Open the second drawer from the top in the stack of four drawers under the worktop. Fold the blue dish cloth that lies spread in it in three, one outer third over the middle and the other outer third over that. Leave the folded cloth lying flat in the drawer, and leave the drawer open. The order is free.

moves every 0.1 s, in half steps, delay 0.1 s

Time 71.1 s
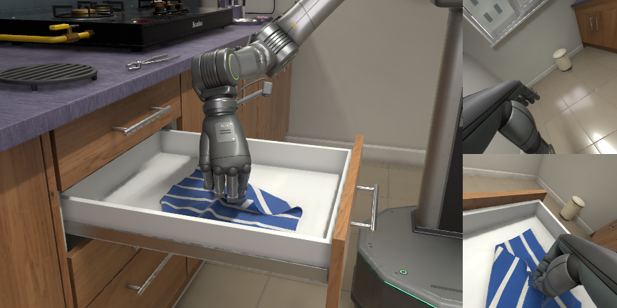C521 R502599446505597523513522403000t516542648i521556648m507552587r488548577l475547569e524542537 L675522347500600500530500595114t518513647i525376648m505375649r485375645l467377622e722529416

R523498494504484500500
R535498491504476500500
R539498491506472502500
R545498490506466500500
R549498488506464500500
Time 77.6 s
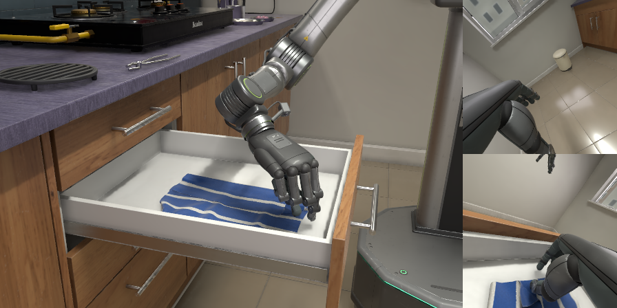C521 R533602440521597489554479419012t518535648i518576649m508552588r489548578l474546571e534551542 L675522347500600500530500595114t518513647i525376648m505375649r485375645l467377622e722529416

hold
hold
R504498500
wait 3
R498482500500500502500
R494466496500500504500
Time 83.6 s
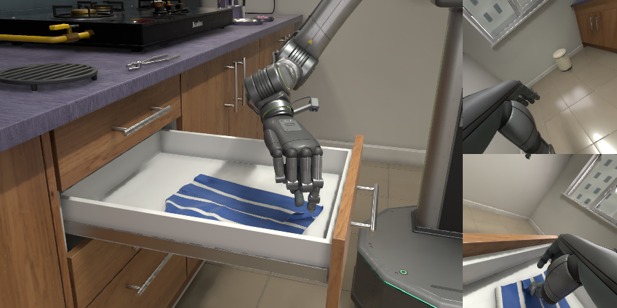C521 R533596438507596474527473407018t518531648i518581649m508552588r489548578l474546571e540554555 L675522347500600500530500595114t518513647i525376648m505375649r485375645l467377622e722529416

R494520526500510500500
R496522520500506500500
R497520512
R499518508
hold
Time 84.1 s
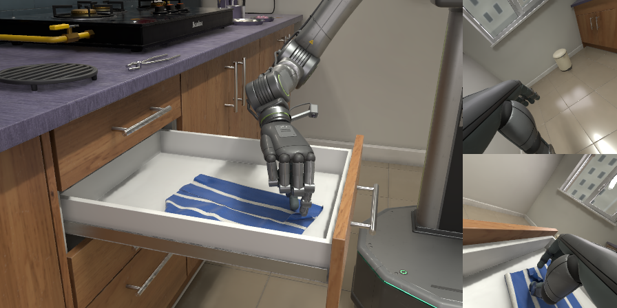C521 R531601442506596474521473406018t518531648i518581649m508552588r489548578l474546571e542554561 L676522347500600500530500595114t518513647i525376648m505375649r485375645l467377622e722529416

hold
R501500508
R503500518t500499500
R504498528
R503498534
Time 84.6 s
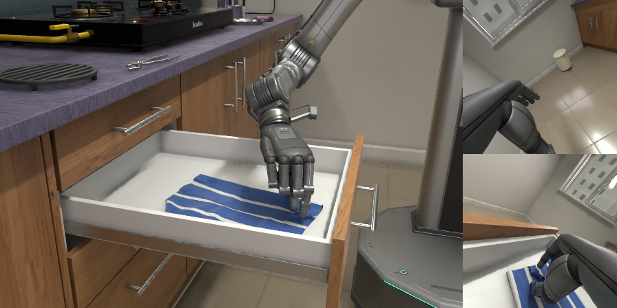C521 R531602444506596474521473406017t518532648i518581649m508552588r489548578l474546571e542554562 L676522347500600500530500595114t518513647i525376648m505375649r485375645l467377622e722529416

R503498536t500497500
R503498534
R503498532
R504496526
R503492516
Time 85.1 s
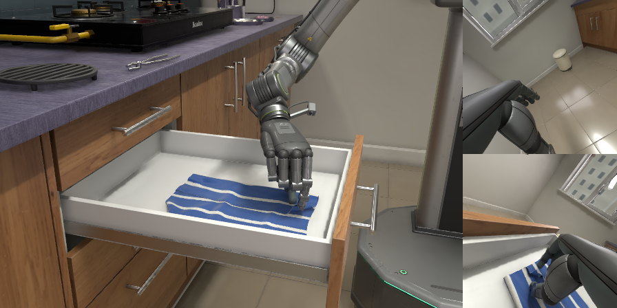C521 R531602452506596474521473406019t518530648i518581649m508552588r489548578l474546571e542552570 L676522347500600500530500595114t518513647i525376648m505375649r485375645l467377622e722529416

R503486508
Rt500501500
R502492500
hold
hold
hold
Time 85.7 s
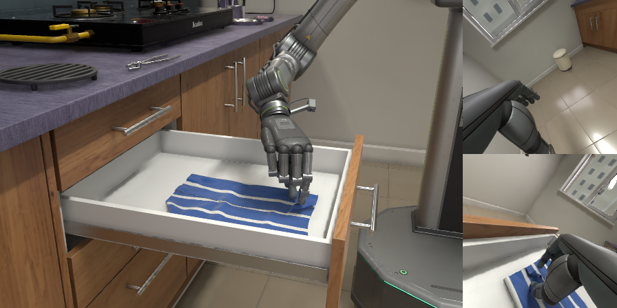C521 R532601453506596474521473406019t518530648i518581649m508552588r489548578l474546571e541551572 L675522347500600500530500595114t518513647i525376648m505375649r485375645l467377622e722529416

R502498496500508500500
R503500492500514500500
R505502486500516502500
R507500483500514502500
R510498481500510500500
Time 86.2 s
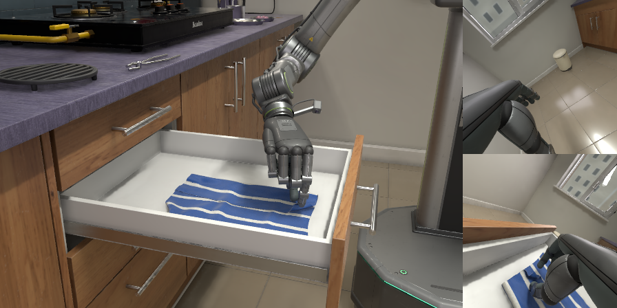C521 R532601451504596474514473405019t518530648i518581649m508552588r489548578l474546571e543553572 L675522347500600500530500595114t518513647i525376648m505375649r485375645l467377622e722529416

R510496481
R507496483
R507494483
R510492481
R510492479
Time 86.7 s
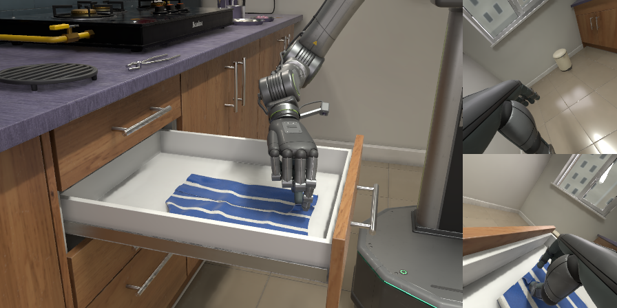C521 R533601447503596474511473404019t518530648i518581649m508552588r489548578l474546571e546555568 L675522347500600500530500595114t518513647i525376648m505375649r485375645l467377622e722529416

R512494477
R510498477
R510502479
R507502483
R507506491
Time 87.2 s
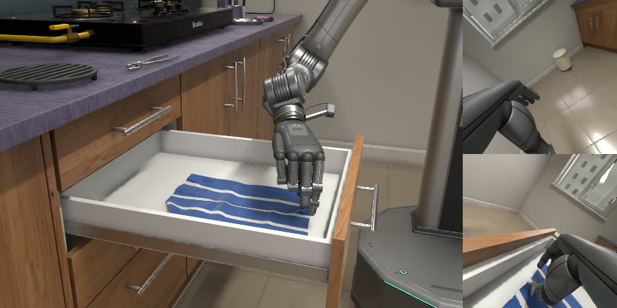C521 R536600442503596474511473404019t518530648i518581649m508552588r489548578l474546571e548558563 L676522347500600500530500595114t518513647i525376648m505375649r485375645l467377622e722529416

R502508496
R502506500
R502498500
R502480502
R502466502
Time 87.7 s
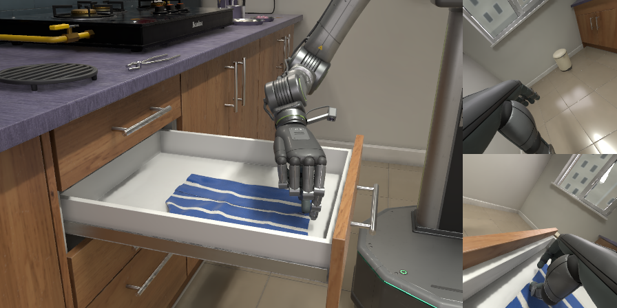C521 R536602441503596474511473404019t518530648i518581649m508552588r489548578l474546571e549559561 L676522347500600500530500595114t518513647i525376648m505375649r485375645l467377622e722529416

R500468502
hold
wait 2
R502498500
hold
R498496496502496502500
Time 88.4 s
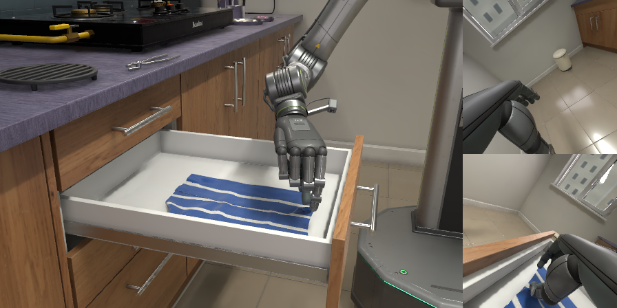C521 R536597441503596474511473404019t518530648i518581649m508552588r489548578l474546571e547557562 L676522347500600500530500595114t518513647i525376648m505375649r485375645l467377622e722529416

R489494487506490502500
R478492476510482505500
R471490466516474505500
R465490459517470507500
R463488457519468508500
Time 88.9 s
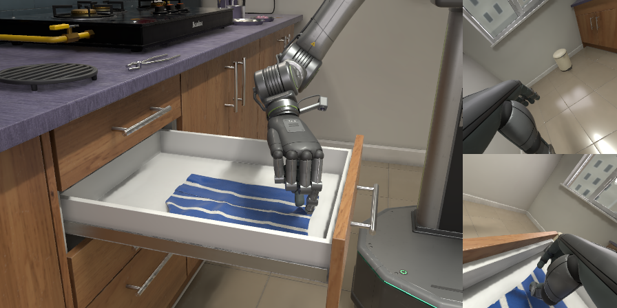C521 R532597436503598481523481405019t518530648i518581649m508552588r489548578l474546571e542555554 L676522347500600500530500595114t518513647i525376648m505375649r485375645l467377622e722529416

R463488457519468508500
R463488457522468506500
R467488461520470506500
R475488466516474505500
R482490476510482505500
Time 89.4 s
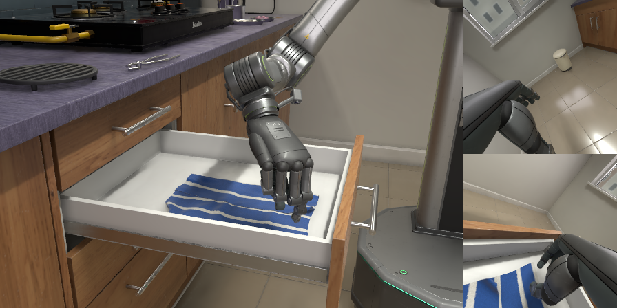C521 R524595427501600497547496412019t518530648i518581649m508552588r489548578l474546571e533549532 L675522347500600500530500595114t518513647i525376648m505375649r485375645l467377622e722529416

R491494489506490502500
R498496498
hold
hold
R510508499
R518520495500502500500
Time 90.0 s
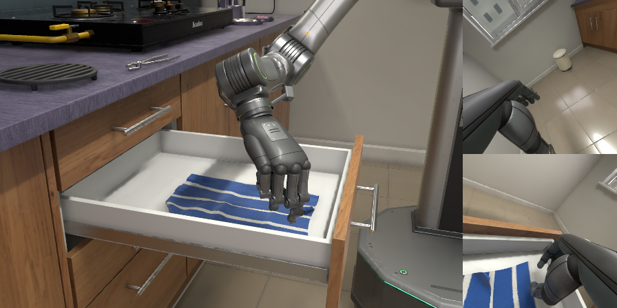C521 R522594425500600500552500415019t518530648i518581649m508552588r489548578l474546571e531547524 L676522347500600500530500595114t518513647i525376648m505375649r485375645l467377622e722529416

R524532496
R524536496
R522534496
R516530497
R510524499
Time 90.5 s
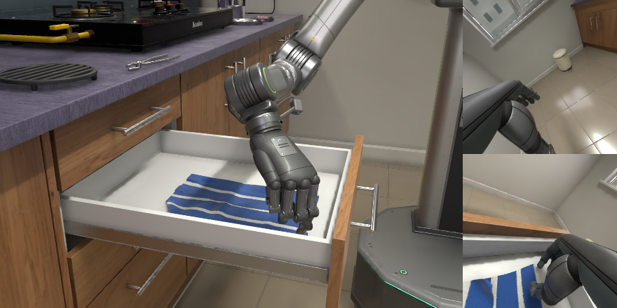C521 R526601424500600500552500414019t518530648i518581649m508552588r489548578l474546571e536550523 L676522347500600500530500595114t518513647i525376648m505375649r485375645l467377622e722529416

R506520500
hold
Rt500502500i500499500
R500506504t501507499i501494499m500500498r500501498l501501498
Rt501513497i501489497m500500496r500500496l501501497
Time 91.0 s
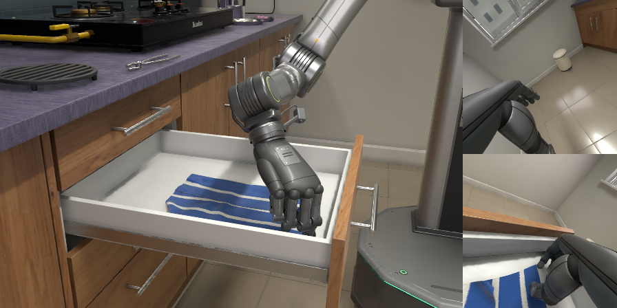C521 R527604423500600500552500414018t518530648i518580649m508552588r489548578l474546571e538551523 L676522347500600500530500595114t518513647i525376648m505375649r485375645l467377622e722529416

Rt502521494i503481494
R500506506t502523493i503480493m500500496r500500497l501501497
R498502506m500500496r500500497l501501497
R497498508t501512496i501490497r500500497
R497500508t501513496i501488496m500500496r500500497l500500497
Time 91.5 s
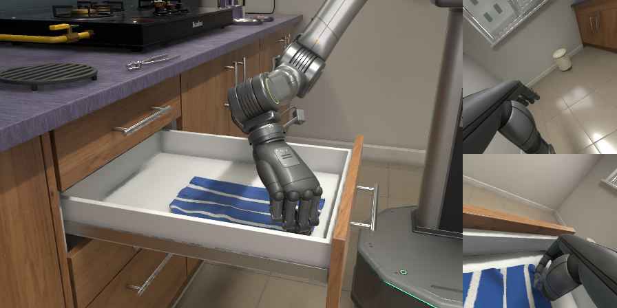C521 R527605424500600500552500414000t519547644i521565644m508552582r489548573l475548566e538551523 L676522347500600500530500595114t518513647i525376648m505375649r485375645l467377622e722529416

R497500510i502487496m500500496r499501497l500500497
R495500510t502515495i503486495r499501497
R495500510t502516495i503485495m500500497r499501497l500501497
R495500510i502484494m500501497
R495502510t501517494r500501498l500501498
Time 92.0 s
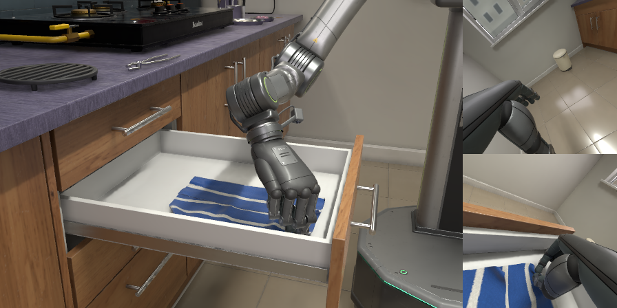C521 R526605425500600500552500414000t519548645i521565646m508552577r488548569l475548562e538551524 L676522347500600500530500595114t518513647i525376648m505375649r485375645l467377622e722529416

R495502510t501518493i502482493r500502499l500501499
hold
Rt502519493r500502499
R497500508500502500500i503481492
R495486518500510500500t502520492
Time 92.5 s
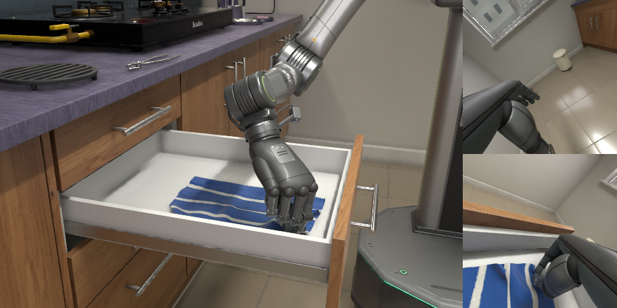C521 R526605426500600500552500414000t518547646i520564647m508553575r488550567l474550561e537551525 L676522347500600500530500595114t518513647i525376648m505375649r485375645l467377622e722529416

R489470531498518498500
R489454539496522496500t503521492i504480492
R489446541495522494500
R489448539496522494500
R489452537496522494500t502520492i498480491
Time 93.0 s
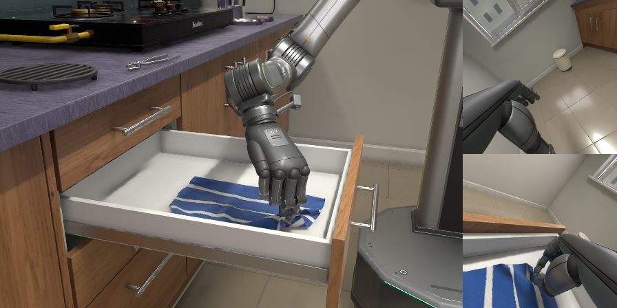C521 R523598432502600498541498409000t519549646i526563648m508553575r488551566l474550560e533550536 L675522347500600500530500595114t518513647i525376648m505375649r485375645l467377622e722529416

R492466525t504515494i496484492
Rt504512496i496486494
R502494504500502500500t506510497i499487495
Rt506508498i498489496
Rt507507498i500491496
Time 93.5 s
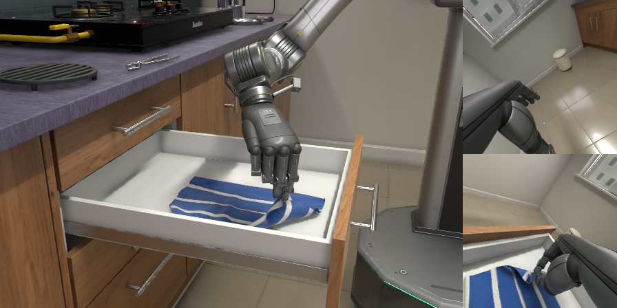C521 R522592437504600496531495405000t512552645i521562648m508553575r488551566l474550560e529547544 L676522347500600500530500595114t518513647i525376648m505375649r485375645l467377622e722529416

Rt508504500i500494498
Rt508502500i500497499
Rt508501501i500499500r500500501l500500501
Rt504494502i499506502m500498512r500497511l501497509
hold
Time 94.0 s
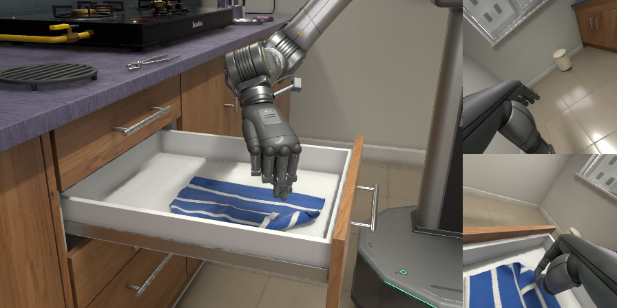C521 R522592437504600496531495405000t514549647i520561648m508553575r488551567l474550561e529547544 L675522347500600500530500595114t518513647i525376648m505375649r485375645l467377622e722529416

hold
Rm499501504l500499503
Rm499501502r500500502l500500502
hold
Rm500500501
Rt500499500i500501500
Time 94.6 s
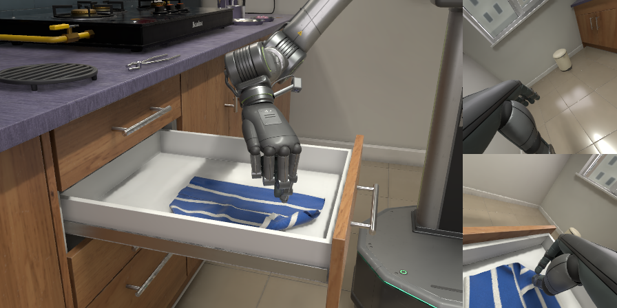C521 R522592437504600496531495405000t518545648i519566649m507552588r488548579l474547571e529547544 L675522347500600500530500595114t518513647i525376648m505375649r485375645l467377622e722529416

R498498500496494498500t500496500i499505500
R496500500490488495500t500492500i499508500
R492500501487478493500t500490500i499510500
R488502503483472491500t500489500i499511500
R484500501479468488500
R484502499479468486500
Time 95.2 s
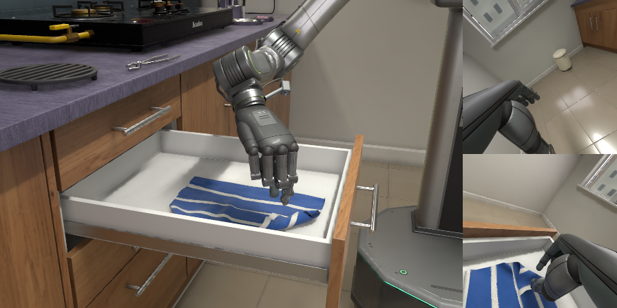C521 R521592437509599490542487410011t518535648i519576649m507552589r488548579l474547571e527545544 L675522347500600500530500595114t518513647i525376648m505375649r485375645l467377622e722529416

R484502499479466486500
R484502499479466486500
R484502499477466486500
R484502499477466488500
R486506499481470488500
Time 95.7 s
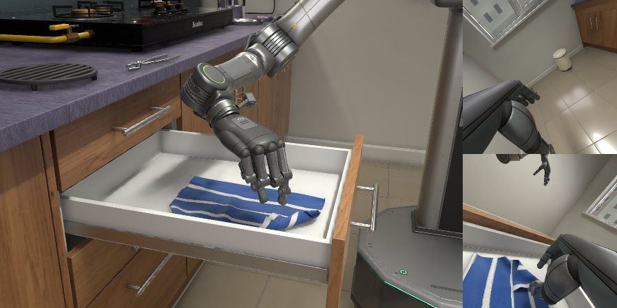C521 R517593436524595478561468427018t518531648i518580649m507552588r488548579l474547571e524542537 L675522347500600500530500595114t518513647i525376648m505375649r485375645l467377622e722529416

R490512497485474491500
R498518496489482493500
R502526496492488497500
R506528498496494500500
R506526498
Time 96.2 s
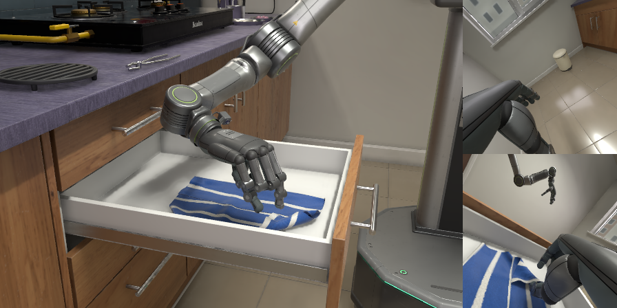C521 R516597435535589472570455444018t518531648i518580649m507552589r488548579l474547571e523540525 L675522347500600500530500595114t518513647i525376648m505375649r485375645l467377622e722529416

R510518499
R512508497
R518500497
R524496496
R528494498
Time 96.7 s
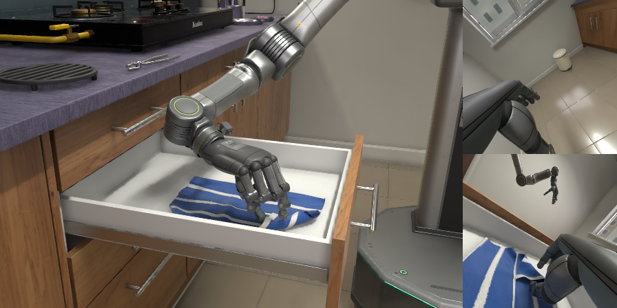C521 R518601434536589472570455445018t518531648i518580649m507552589r488548579l474547571e525541523 L675522347500600500530500595114t518513647i525376648m505375649r485375645l467377622e722529416

R528494498
R526492502
R526490502
R524488504
R520490504
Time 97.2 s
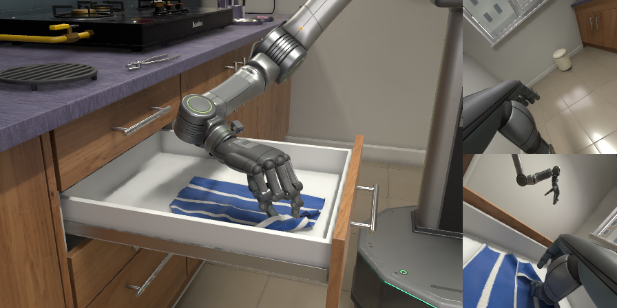C521 R523600434535589472570455445018t518531648i518580649m507552589r488548579l474547571e527544527 L675522347500600500530500595114t518513647i525376648m505375649r485375645l467377622e722529416

R512492503
hold
hold
hold
hold
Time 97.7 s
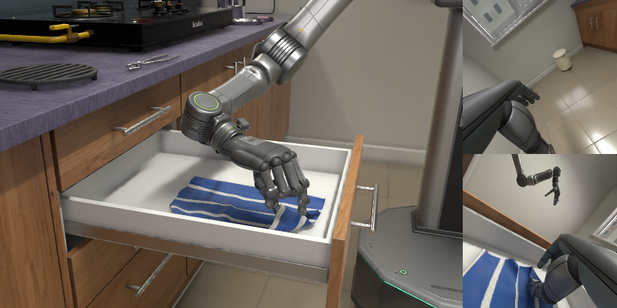C521 R526599434535589472570455445018t518531648i518580649m507552589r488548579l474547571e528545529 L675522347500600500530500595114t518513647i525376648m505375649r485375645l467377622e722529416

hold
hold
hold
hold
hold
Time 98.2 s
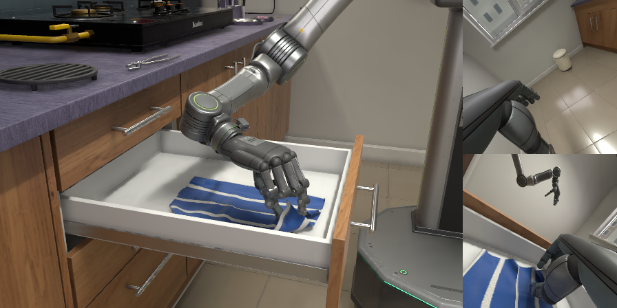C521 R526599434536589472570455445018t518531648i518580649m507552589r488548579l474547571e528545529 L675522347500600500530500595114t518513647i525376648m505375649r485375645l467377622e722529416

hold
hold
hold
R500498496
R499498490
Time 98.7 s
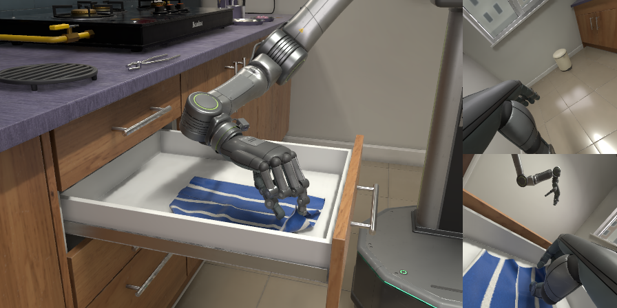C521 R526599434536589472570455445018t518531648i518580649m507552589r488548579l474547571e528545529 L675522347500600500530500595114t518513647i525376648m505375649r485375645l467377622e722529416

R495498484
R493498481
R491500483
R493500485
hold
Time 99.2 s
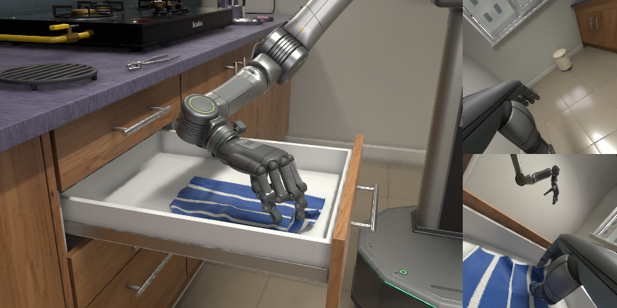C521 R524599430536589472570455445018t518531648i518580649m507552589r488548579l474547571e528544524 L675522347500600500530500595114t518513647i525376648m505375649r485375645l467377622e722529416

R500498496
hold
R502496500
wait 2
R500498502506510504500
R500498502511520509500
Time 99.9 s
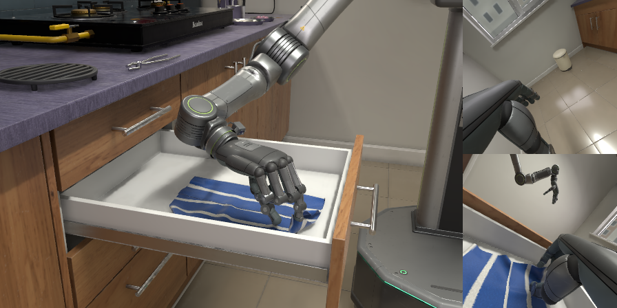C521 R524599429536589472570455445018t518531648i518580649m507552589r488548579l474547571e528543522 L675522347500600500530500595114t518513647i525376648m505375649r485375645l467377622e722529416

R500500502513528513500
R502498502513530515500
R502498502513530515500
R502498502513528513500t500502500i500498500
R502498500509518509500t500505500i500495500
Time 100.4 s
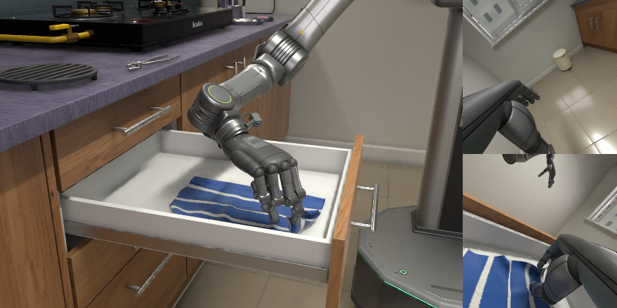C521 R523600430522594476562467429018t518531648i518580649m507552589r488548579l474547571e529546532 L676522347500600500530500595114t518513647i525376648m505375649r485375645l467377622e722529416

R502498498t500505500i500495500
R504496496500502502500t500505500i500495500
R504496494t500504500i500494500
R506494495t500504500i500494500
R506494495t500504500i501494500
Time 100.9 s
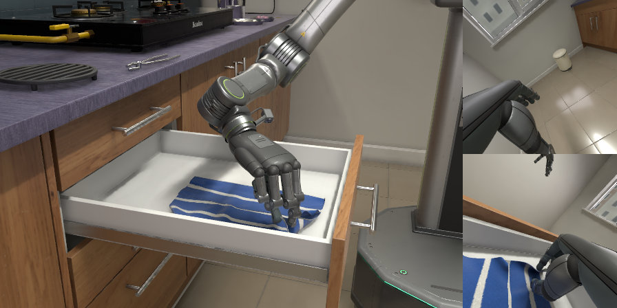C521 R523600429516596478557473422008t518537648i518574650m507552588r488548579l474547571e530547535 L675522347500600500530500595114t518513647i525376648m505375649r485375645l467377622e722529416

R506494495t500504500i501495500
R506494495t500504500
R506494495t500504500
R506496496t500506498i501493498m500500499r500500499l501500499
R504496496t500501500i500499500m501500500r499500500l501500500
